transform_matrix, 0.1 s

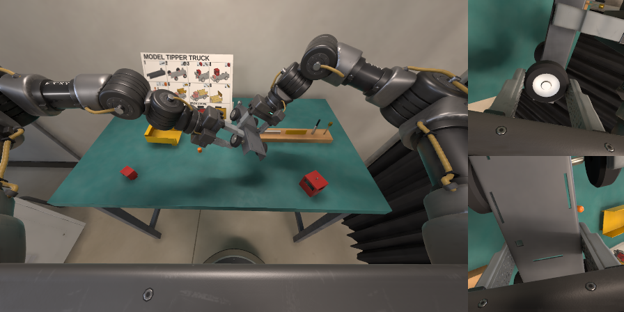R 545 -50 146, -8 57 -82, -11 81 57, 70. L 466 0 182, 11 -80 -58, 7 -58 81, 49. Base. Head 0 52. Camera 126 0 532, 62 0 -79, 0 -100 0
right matrix: -0.991 -0.114 -0.076 0.545 -0.137 0.812 0.568 -0.050 -0.003 0.573 -0.820 0.146; gripper: 0.070
left matrix: 0.991 0.075 0.114 0.466 0.136 -0.579 -0.804 0.000 0.006 0.812 -0.583 0.182; gripper: 0.049
base: 0.000 0.000 0.000
head: 0.002 0.906

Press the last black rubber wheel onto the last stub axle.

right matrix: -0.991 -0.114 -0.075 0.545 -0.137 0.811 0.568 -0.050 -0.004 0.573 -0.819 0.147; gripper: 0.060
left matrix: 0.991 0.075 0.114 0.467 0.136 -0.571 -0.809 -0.003 0.005 0.817 -0.576 0.183; gripper: 0.039
